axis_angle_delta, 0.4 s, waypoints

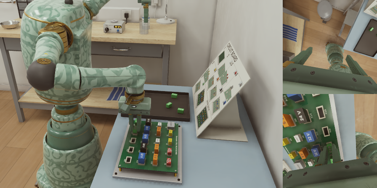R 406 -432 57, 1 0 -100, -100 9 -1, 14. L 427 211 317, 0 0 -100, 0 -100 0, 110. Base. Camera 461 -1265 654, -3 88 -48, 100 4 0

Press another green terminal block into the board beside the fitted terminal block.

right position: 0.0 0.0 -0.7; rotation: 0.76 0.65 -0.09 0.1; gripper: 0.0
left position: 0.0 0.0 0.0
base: 0.0 0.0 0.0
